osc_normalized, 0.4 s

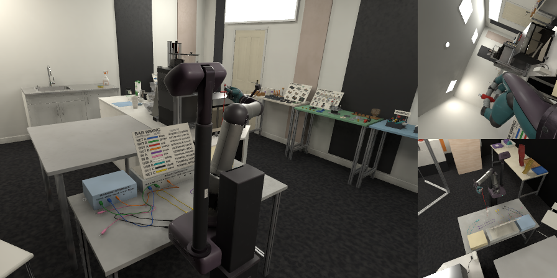R 434 -357 678, 71 62 33, 65 -76 0, 0, tips 18 35 106, 19 56 108, 7 45 63, -10 43 56, -22 42 51. Base. Camera -661 619 901, 73 -59 -34, -62 -79 4

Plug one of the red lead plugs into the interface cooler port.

[0.026, -0.044, 0.446, 0.025, -0.039, -0.103, 1.00, 0.001, -0.004, 0.000, 0.003, -0.001, -0.006, 0.000, 0.000, 0.000, 0.000, 0.000, 0.000, 0.000, 0.000, 0.000, 0.000, 0.000, 0.000]
